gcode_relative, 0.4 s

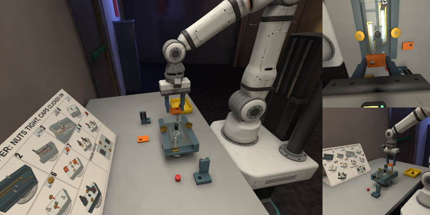R 369 -15 150, 0 0 -100, 100 0 0, 49. Base. Camera 481 508 474, -9 -86 -51, -99 14 -6

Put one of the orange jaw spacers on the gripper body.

G91 G1 X0.0 Y0.3 Z-11.6 A0.0 B0.0 C0.5 S39.6
